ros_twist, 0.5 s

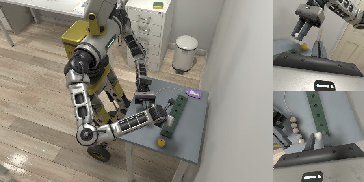R 469 -171 111, 13 46 -88, 98 -17 6, 26. L 366 -156 119, 43 -90 10, -90 -43 4, 3. Base. Camera 534 -743 1021, -23 59 -77, 93 36 0

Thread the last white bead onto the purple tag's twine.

right_twist: {linear: {x: -0.136, y: -0.010, z: 0.144}, angular: {x: 1.13, y: -0.27, z: -0.10}}
right_gripper: {position: 0.000}
left_twist: {linear: {x: 0.000, y: 0.000, z: 0.000}, angular: {x: 0.00, y: 0.00, z: 0.00}}
left_gripper: {position: 0.000}
cmd_vel: {linear: {x: 0.000, y: 0.000}, angular: {z: 0.000}}
